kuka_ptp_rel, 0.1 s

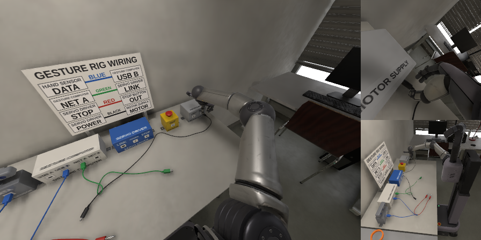R joints 119 54 41 69 77 77 -76, 544 -482 74, 5 0 -100, 1 -100 0, 27, tips 13 19 104, 20 59 106, 6 59 105, -9 34 55. Torso joints 681. Base. Camera 122 -44 558, 62 -37 -69, -51 -86 0

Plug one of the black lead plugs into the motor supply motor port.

PTP_REL {A1 -0.90, A2 -0.26, A3 -0.07, A4 -0.46, A5 0.10, A6 -0.74, A7 0.30}
GRIP(27.4)
